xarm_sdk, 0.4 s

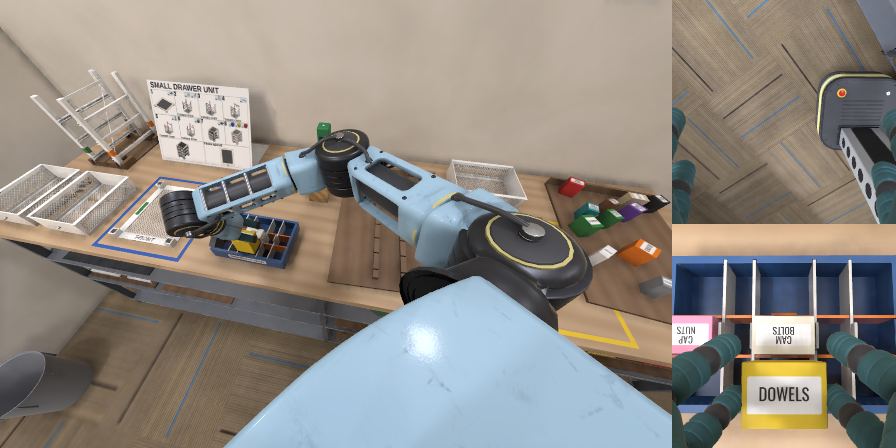R 548 -96 890, 28 -37 -88, -80 -60 0, 50, tips 18 -33 131, 19 33 131, -19 32 131, -19 -32 131. L 378 427 1142, 0 0 -100, 0 -100 0, 112, tips 19 66 131, 19 -66 131, -19 -66 131, -19 66 131. Base. Head -41 53. Camera 109 -47 1399, 45 -40 -80, -66 -75 0
right.set_servo_cartesian([548.1, -95.9, 890.3, -179.8, -27.8, -52.9])
right.set_gripper_position(379)
right.move_thumb(18.2, -32.9, 131.4)
right.move_index(18.6, 33.0, 131.2)
right.move_middle(-18.6, 31.8, 131.2)
right.move_ring(-18.6, -31.8, 131.1)
left.set_servo_cartesian([377.6, 426.9, 1141.9, 179.9, 0.1, 0.0])
left.set_gripper_position(850)
left.move_thumb(18.6, 66.1, 131.1)
left.move_index(18.6, -66.1, 131.0)
left.move_middle(-18.6, -66.1, 131.0)
left.move_ring(-18.6, 66.1, 131.0)
base.move(0.0, 0.0, 0.0)
head.move(-41.5, 52.8)

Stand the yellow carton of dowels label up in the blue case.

right.set_servo_cartesian([548.0, -95.7, 878.8, -179.7, -27.8, -52.9])
right.set_gripper_position(381)
right.move_thumb(18.2, -33.1, 131.4)
right.move_index(18.6, 33.1, 131.2)
right.move_middle(-18.6, -1.2, 119.2)
right.move_ring(-18.6, 1.2, 119.1)
left.set_servo_cartesian([377.5, 426.6, 1142.0, 179.9, 0.1, 0.0])
base.move(0.1, 0.0, 0.0)
head.move(-41.3, 52.7)
